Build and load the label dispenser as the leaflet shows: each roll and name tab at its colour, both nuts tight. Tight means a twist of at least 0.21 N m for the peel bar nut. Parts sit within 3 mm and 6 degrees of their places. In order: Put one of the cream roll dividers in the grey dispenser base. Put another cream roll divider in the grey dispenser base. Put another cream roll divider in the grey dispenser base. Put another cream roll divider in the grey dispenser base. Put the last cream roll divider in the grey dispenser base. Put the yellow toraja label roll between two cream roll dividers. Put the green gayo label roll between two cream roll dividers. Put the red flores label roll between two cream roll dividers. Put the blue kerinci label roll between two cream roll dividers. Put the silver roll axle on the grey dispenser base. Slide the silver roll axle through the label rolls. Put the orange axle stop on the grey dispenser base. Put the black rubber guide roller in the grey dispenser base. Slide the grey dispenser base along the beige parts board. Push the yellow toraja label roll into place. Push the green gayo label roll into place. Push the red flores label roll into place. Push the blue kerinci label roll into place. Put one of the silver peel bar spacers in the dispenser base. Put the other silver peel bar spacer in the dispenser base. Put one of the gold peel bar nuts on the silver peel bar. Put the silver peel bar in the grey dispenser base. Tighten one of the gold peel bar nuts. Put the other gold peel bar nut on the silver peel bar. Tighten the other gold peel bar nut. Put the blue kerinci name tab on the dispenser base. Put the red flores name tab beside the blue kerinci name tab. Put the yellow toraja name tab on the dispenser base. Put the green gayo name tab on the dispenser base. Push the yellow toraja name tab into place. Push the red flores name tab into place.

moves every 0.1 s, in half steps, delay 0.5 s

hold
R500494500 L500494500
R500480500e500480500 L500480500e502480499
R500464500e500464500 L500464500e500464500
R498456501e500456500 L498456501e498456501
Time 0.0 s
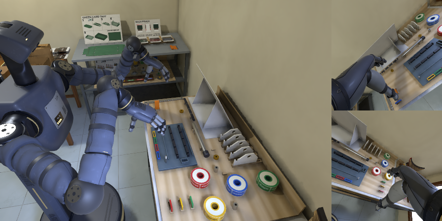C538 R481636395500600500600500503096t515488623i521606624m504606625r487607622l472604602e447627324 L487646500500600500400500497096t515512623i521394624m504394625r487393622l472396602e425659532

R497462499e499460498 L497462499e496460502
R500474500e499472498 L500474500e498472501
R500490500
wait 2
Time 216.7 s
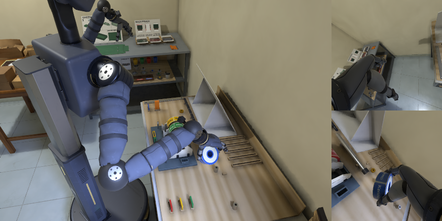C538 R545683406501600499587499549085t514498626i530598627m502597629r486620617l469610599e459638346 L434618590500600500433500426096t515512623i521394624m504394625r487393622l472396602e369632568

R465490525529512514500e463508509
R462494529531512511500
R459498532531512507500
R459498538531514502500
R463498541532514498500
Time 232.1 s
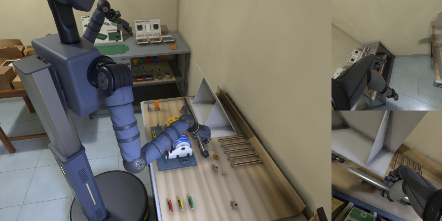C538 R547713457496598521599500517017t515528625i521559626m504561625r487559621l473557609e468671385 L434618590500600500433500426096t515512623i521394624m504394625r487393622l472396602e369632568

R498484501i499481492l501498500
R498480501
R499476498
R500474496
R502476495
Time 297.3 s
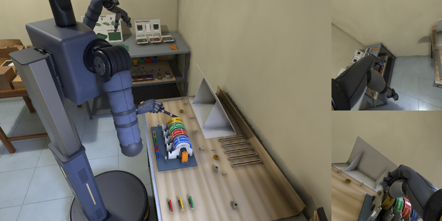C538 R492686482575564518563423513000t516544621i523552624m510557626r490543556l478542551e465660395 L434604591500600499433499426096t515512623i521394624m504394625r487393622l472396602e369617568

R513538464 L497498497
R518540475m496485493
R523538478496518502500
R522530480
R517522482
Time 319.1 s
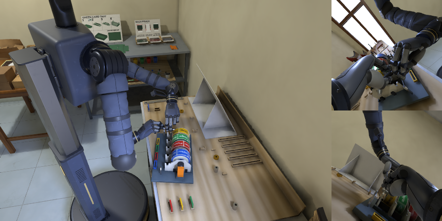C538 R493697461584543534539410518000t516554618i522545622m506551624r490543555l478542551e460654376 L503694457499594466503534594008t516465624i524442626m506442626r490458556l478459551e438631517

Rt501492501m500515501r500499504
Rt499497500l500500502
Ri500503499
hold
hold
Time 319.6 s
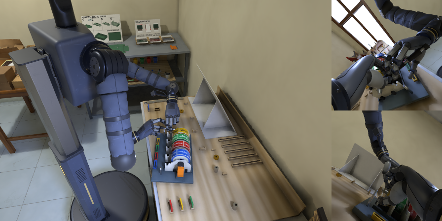C538 R493697461584543533539410518067t516501624i525579626m506586624r490541562l479539556e460654375 L504694457500594466503534594005t514463623i523444625m506443625r490457555l478458551e438631517

hold
R497502497500502500500
R493502494 Lt503471487m499513494
R493500492498502501500
R493500494
R497500497
hold
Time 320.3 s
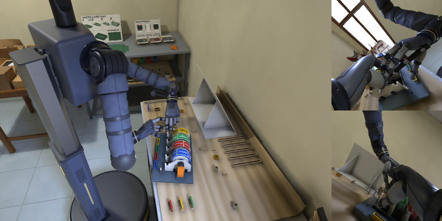C538 R493697461584543533539410518093t515493624i524601625m506601625r490540566l479539559e460654376 L504694457500594466503534594004t515464624i525445625m506444625r490457555l478458551e438631517

hold
R496498500 Lt503473488i496514494
R491498499 Lt502476490i496513495m501511495
R482498499 Lt502478491i496512495
R478496498 Lt502479492i497511496m501510496
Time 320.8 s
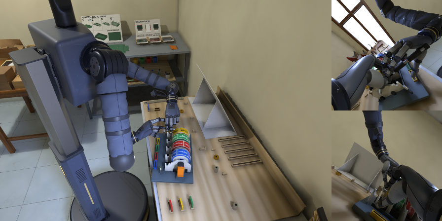C538 R492697460584544532540410518093t515493624i524601625m506601625r490540566l479539559e459654375 L504694457500594466503534594004t515464624i525445625m504444625r490457555l478458551e438631517

R480494493 Lt502480493m500509496
R483494485 Lt502481493i499511496
R487498473 Lm499508496
R491500463 Lt501481493i498510496
R495496457501502502500 Lt501482493
R496492452
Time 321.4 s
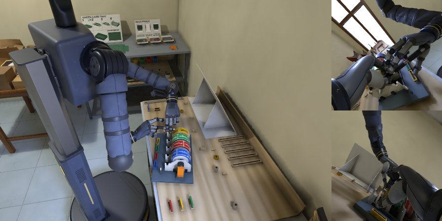C538 R489696460584544532540410518093t515493624i524601625m506601625r490540566l479539559e457654375 L504694457500594466503534594005t515464624i523445625m506444625r490457555l478458551e438631517

R498486449499506507500
R499482444499508513500
R501476444498510516500
R501474445497512514500
R502478458496510512500
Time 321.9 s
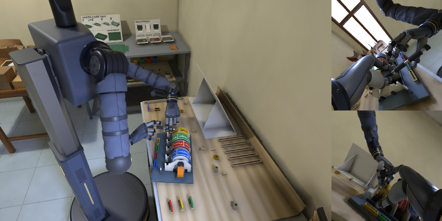C538 R486696452584544531541410517093t515493624i524601625m506601625r490540566l479539559e457651370 L504694457500594466503534594005t515464624i524445626m507444626r490457555l478458551e438631517

R501484471497506508500
R500492485
R500498494500502500500
hold
hold
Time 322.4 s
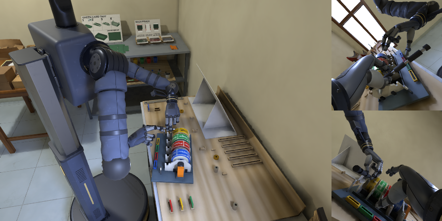C538 R486691437581554525552416515093t515493624i524601625m506601625r490540566l479539559e458642358 L504694457500594466503534594005t515465624i523445626m507444625r490457555l478458551e438631517

hold
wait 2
L499498503
hold
hold
L500500500
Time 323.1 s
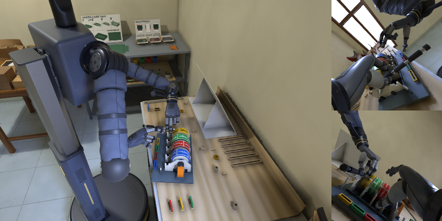C538 R486689433579557521555418515093t515493624i524601625m506601625r490540566l479539559e459639355 L504694457500594466503534594005t515465624i523445626m507444625r490457555l478458551e438631517

hold
L499498498
L499494498501500497500
L499492498
L500490500499500498500
L498488501499500498500
L497486499498500496500
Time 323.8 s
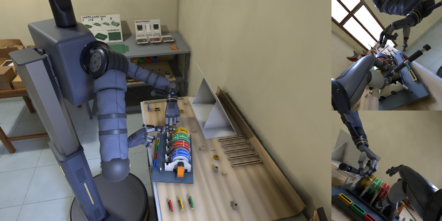C538 R486689433579557521555418515093t515493624i524601625m506601625r490540566l479539559e459640355 L504694457500594466503534594005t515464624i523445626m507444625r490457555l478458551e438631517

L499488498500500496500
L500488500500500496500
L501486502
L501488502498500496500
L500488500
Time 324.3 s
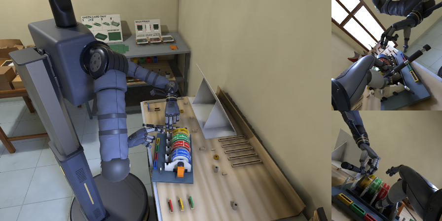C538 R486689433579557521555418515093t515493624i524601625m506601625r490540566l479539559e459640355 L503692457502594466503533594005t515464624i523445626m507444625r490457555l478458551e437631519

L498490501498500496500
L500488500500500496500
L500490500500500496500
L499488498
L497486499498500496500
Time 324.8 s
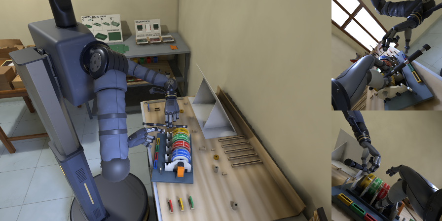C538 R486689433579557521555418515093t515493624i524601625m506601625r490540566l479539559e459640355 L504689457506594466505534594005t515464624i523445626m507444625r490457555l478458551e435631522

L497488499
hold
L500498500t503482493i498509496
hold
hold
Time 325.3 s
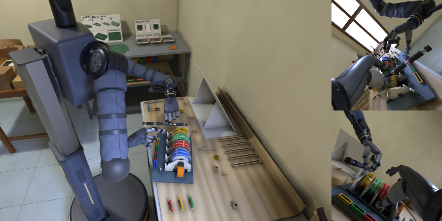C538 R486689433579557521555418515093t515493624i524601625m506601625r490540566l479539559e459640355 L504686457509594466506534594005t515464624i523445625m507444625r490457555l478458551e434631525

Le507488506
Le514472514
Le518464518
Le519462516
Le521462513
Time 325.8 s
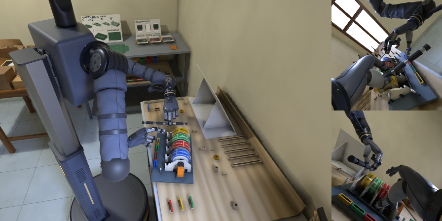C538 R486689433579557521555418515093t515493624i524601625m506601625r490540566l479539559e459640355 L504685457510593465506534594005t515464624i523444625m507444625r490457555l478458551e434631526

Le521462509
Le518464506
L497496508500496500500
L492490518498490501500
L486484534494482502500e462508555
